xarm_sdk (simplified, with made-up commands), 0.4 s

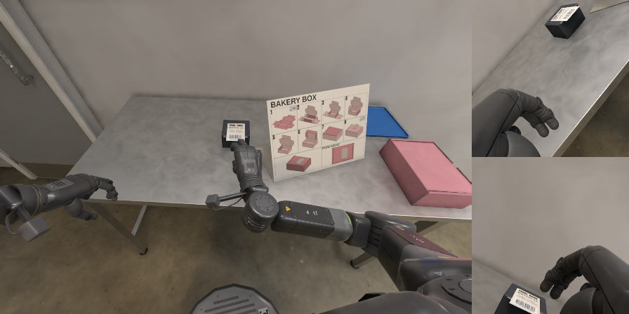R 477 -101 963, 76 6 -65, 64 -18 74, 26, tips 15 26 124, 23 67 125, 6 67 125, -10 40 66, -21 39 60. L 386 270 952, 7 -5 -100, -81 57 -9, 41, tips 15 -19 125, 24 -75 125, 6 -75 126, -10 -40 66, -21 -40 59. Base. Head -12 46. Camera 82 -16 1402, 66 -15 -74, -21 -98 1
right.set_servo_cartesian([477.2, -100.5, 963.2, 130.9, -10.0, 86.1])
right.set_gripper_position(232)
right.move_thumb(14.9, 26.2, 124.2)
right.move_index(23.4, 67.4, 125.5)
right.move_middle(6.3, 67.3, 125.3)
right.move_ring(-9.7, 40.2, 66.3)
right.move_little(-21.4, 39.3, 59.6)
left.set_servo_cartesian([386.3, 270.0, 952.1, -175.1, -0.2, -125.2])
left.set_gripper_position(364)
left.move_thumb(14.7, -19.1, 124.7)
left.move_index(23.8, -75.4, 125.4)
left.move_middle(5.9, -75.0, 125.6)
left.move_ring(-9.9, -40.3, 66.0)
left.move_little(-21.2, -39.6, 59.1)
base.move(0.0, 0.0, 0.0)
head.move(-12.0, 46.1)

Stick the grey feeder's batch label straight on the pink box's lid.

right.set_servo_cartesian([495.8, -104.0, 951.7, 131.0, -10.0, 86.1])
right.set_gripper_position(237)
right.move_thumb(14.4, 26.1, 124.1)
right.move_index(23.5, 67.6, 125.5)
right.move_middle(6.3, 67.5, 125.3)
right.move_ring(-10.5, 40.3, 66.4)
right.move_little(-21.2, 39.3, 59.7)
left.set_servo_cartesian([386.5, 270.2, 952.0, -175.1, -0.2, -125.2])
left.set_gripper_position(365)
left.move_thumb(14.8, -18.9, 124.7)
left.move_index(23.8, -75.5, 126.1)
left.move_little(-21.7, -39.5, 58.5)
